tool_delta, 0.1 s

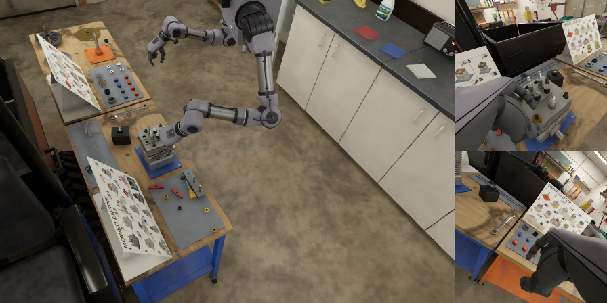R -298 1098 1474, 1 100 0, -89 1 -46, 19, tips 15 22 124, 23 71 125, 5 43 74, -11 40 66, -27 37 60. L -163 1075 907, -3 91 42, 96 -9 26, 15, tips 16 -26 125, 22 -69 126, 5 -43 68, -11 -40 60, -27 -38 55. Base. Camera 1256, 7 78 62, 100 -9 0

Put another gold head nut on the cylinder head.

R500500500t500500499i499500500m500500499r500500499l500500500 L483505484505501487501t499501500i500500500m500500505r500501505l500500503 B500500500
